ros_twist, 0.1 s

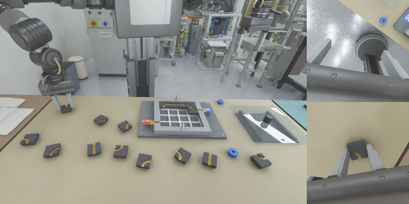R 355 -455 878, 0 0 -100, 7 -100 0, 38. L 460 339 1091, 0 0 -100, 0 -100 0, 110. Base. Camera 961 -277 1265, -77 28 -57, 33 94 2

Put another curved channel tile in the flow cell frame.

right_twist: {linear: {x: -0.001, y: 0.001, z: 0.040}, angular: {x: 0.00, y: 0.00, z: 0.00}}
right_gripper: {position: 0.027}
left_twist: {linear: {x: 0.000, y: 0.000, z: 0.000}, angular: {x: 0.00, y: 0.00, z: 0.00}}
left_gripper: {position: 0.110}
cmd_vel: {linear: {x: 0.000, y: 0.000}, angular: {z: 0.00}}
